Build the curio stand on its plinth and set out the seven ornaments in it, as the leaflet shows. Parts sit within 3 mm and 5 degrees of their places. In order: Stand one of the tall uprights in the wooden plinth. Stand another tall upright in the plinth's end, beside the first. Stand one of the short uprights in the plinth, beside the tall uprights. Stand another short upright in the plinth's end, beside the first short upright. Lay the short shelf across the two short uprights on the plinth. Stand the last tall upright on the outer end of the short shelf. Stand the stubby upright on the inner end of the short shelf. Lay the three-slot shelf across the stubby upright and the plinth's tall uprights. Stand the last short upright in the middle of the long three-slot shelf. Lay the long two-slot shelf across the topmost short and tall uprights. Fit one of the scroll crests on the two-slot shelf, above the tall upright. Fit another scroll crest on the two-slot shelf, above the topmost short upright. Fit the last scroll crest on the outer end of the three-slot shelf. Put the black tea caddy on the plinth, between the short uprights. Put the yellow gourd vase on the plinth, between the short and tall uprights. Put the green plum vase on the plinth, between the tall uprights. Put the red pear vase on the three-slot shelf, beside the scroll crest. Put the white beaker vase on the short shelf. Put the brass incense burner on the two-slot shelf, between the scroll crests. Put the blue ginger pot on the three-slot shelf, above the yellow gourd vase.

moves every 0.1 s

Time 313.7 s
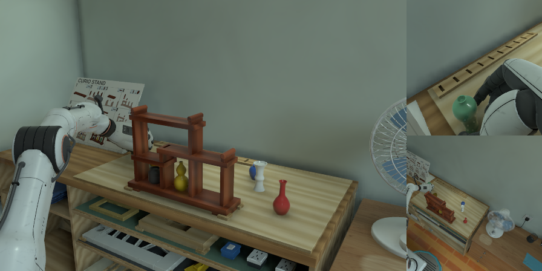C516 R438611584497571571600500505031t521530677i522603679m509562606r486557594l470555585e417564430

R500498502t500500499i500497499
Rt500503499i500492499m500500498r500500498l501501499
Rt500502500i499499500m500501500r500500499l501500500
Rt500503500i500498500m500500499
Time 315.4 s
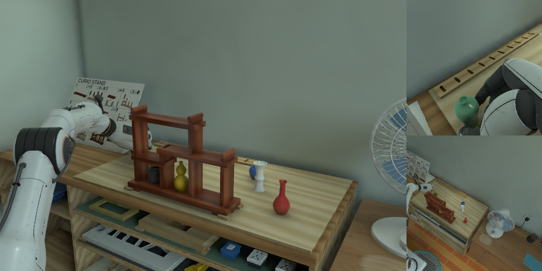C516 R438611585497570571600500505018t521538677i522594678m509562605r486557594l470555585e417564431

Rt500504500i500495500
Rt500504500i500495500
Rt500499500i500494500
Rt500503499i500496499r500500499
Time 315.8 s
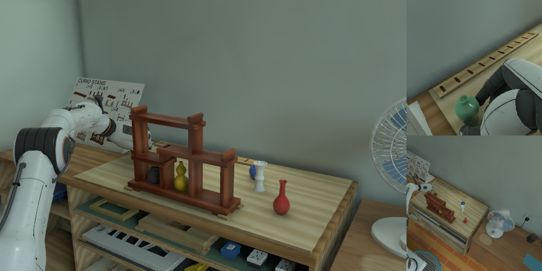C516 R438611584497570571600500505015t521539677i522590679m509562605r486557594l470555585e417564431

Rt500509497i501492497m500500497r500501497l500501497
Rt501516496i502488496m500499495r500500496l501500496
Rt501516496i502487496m500500495r500500496l501501496
Rm500500495r500500496l501501496
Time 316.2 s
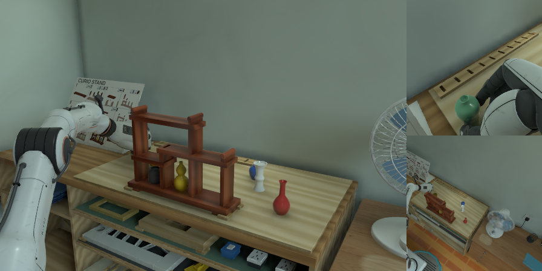C516 R438611585497570571600500505012t521542676i522589678m509562600r486557590l470556580e417564431

Rm500500495r500500496l501501496
Rr500501496
Rm500500496r500501496l500501497
Rm500500496r500501496l500501497
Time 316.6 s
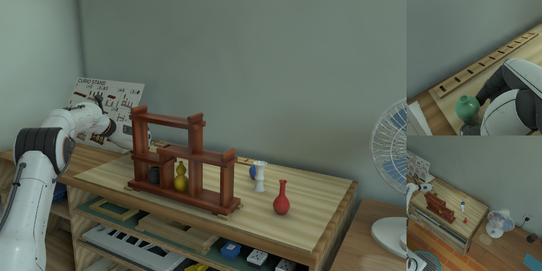C516 R438611585497570571600500505012t521542676i522589678m509562595r486558584l470557576e417564431

R500497499
R500493498m500500496r499501497l500501497
R499489496500501501500
R499482494m500501497r499502498
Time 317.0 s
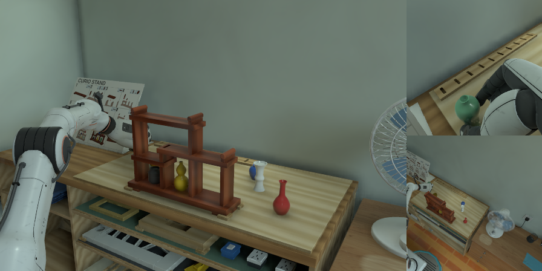C516 R437608584497570571600500504013t521542676i522589678m510562590r486558581l469559573e417564431

R498478491500502500500
R497481481500504500500
R494487472500507500500i502486496m500501499r500502499l500501500
R493493466500508500500
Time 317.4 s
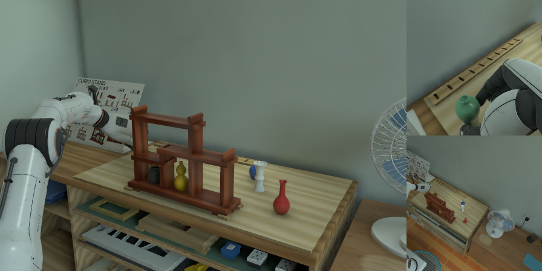C516 R436602575502570571600500497013t521542676i522589678m510563589r486560580l469559572e415558425

R492496464500508500500
R491498463500509500500
R490497462499509500500
R490497462499509500500
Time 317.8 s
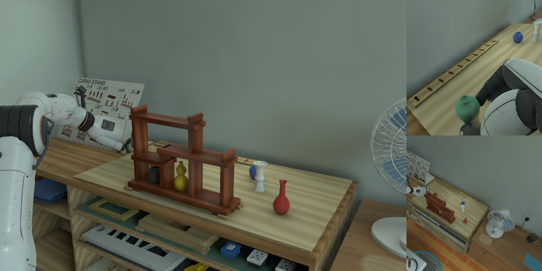C516 R432601559511570571599501485013t521542676i522589678m510564589r486561580l469560572e413549416

R492496462499509500500
R492498463499509500500
R492498464499509500500
R492499463499508500500
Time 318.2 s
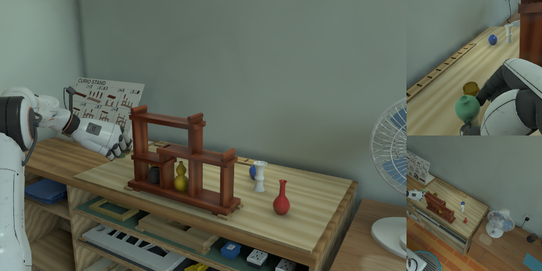C516 R429600544520570569596501472013t521542676i522589678m510564589r486561580l469560572e411544407

R494498462499508500500
R496499462499508500500
R497499463499508500500
R497499463499507500500
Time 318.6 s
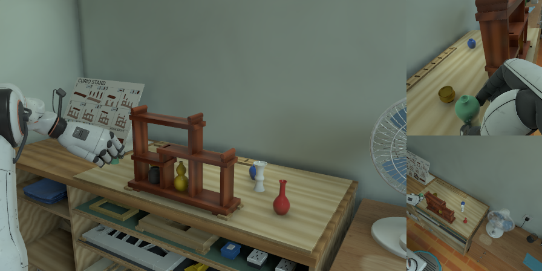C516 R428600528527570567593501462013t521542676i522589678m510564589r486561580l469560572e411539399

R497500462499507500500
R497501462499507500500
R497501462499508500500
R499500463499508500500
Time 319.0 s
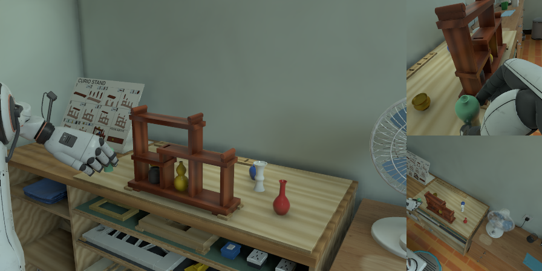C516 R426600512533570564588500453013t521542676i522589678m510564588r486561580l469560572e412535390

R502499467499507500500
R508499468499506500500
R514499471499504500500
R520500473499503501500
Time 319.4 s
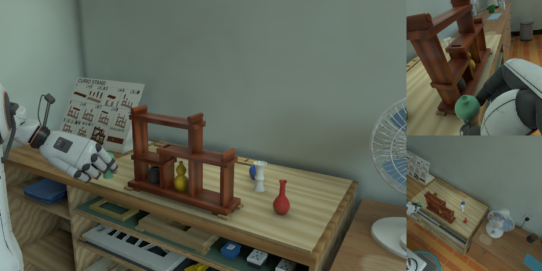C516 R431600498537570561585500447013t521542676i522589678m510564588r486561580l469560572e414533382

R525500476
R528501478
R531501478
R532501477
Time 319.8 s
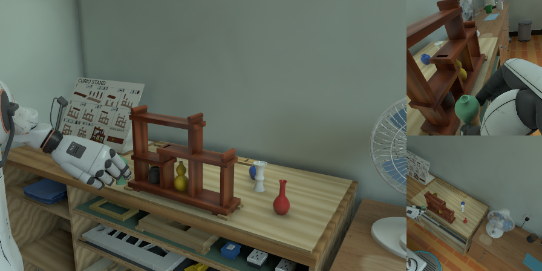C516 R443601489537571560585501447013t521542676i522589678m510564588r486561580l469560572e420530372

R532500477
R531500478
R531499479
R532499479
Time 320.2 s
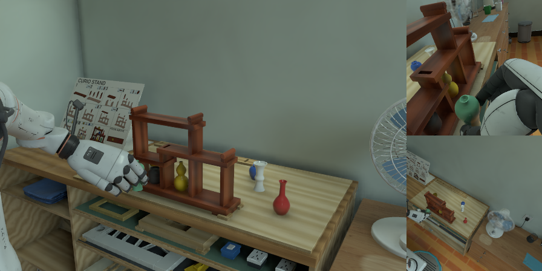C516 R457601480537571560585501447013t521542676i522589678m510564588r486561580l469560572e423530360

R533500479
R531500479
R531499479
R530499479
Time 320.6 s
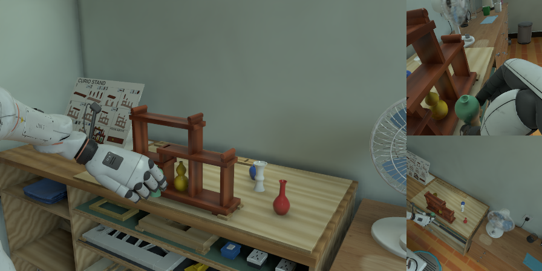C516 R470601471537571560585501447013t521542676i522589678m510564588r486561580l469560572e424530349

R531500479
R531500479500501499500
R532500479
R532501484
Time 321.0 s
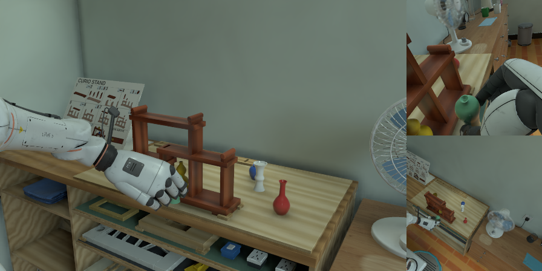C516 R484602463537571560585501447013t521542676i522589678m510564588r486561580l469560572e422532340

R532502490
R529503497t503514496i502487496
R524503503
R517502505
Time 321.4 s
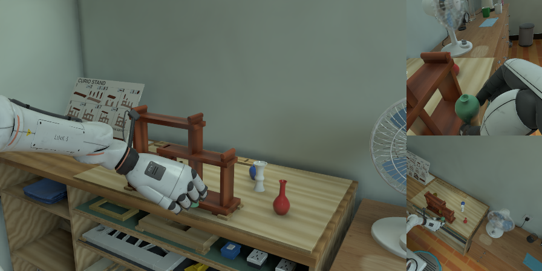C516 R496603462537571560585501447013t523542676i522589678m510564588r486561580l469560572e419532341

R510500504
R505499503
Rt500514497i502486496
hold
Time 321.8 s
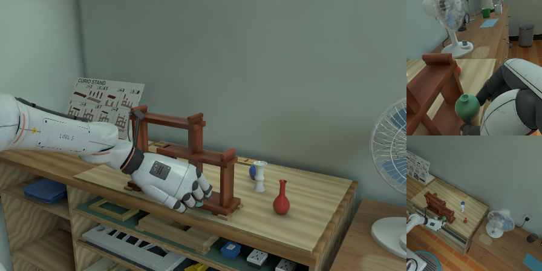C516 R498603463538571560584500446013t522542676i522589678m510564588r486561580l469560572e419531344

hold
hold
hold
R500501500
R500501501
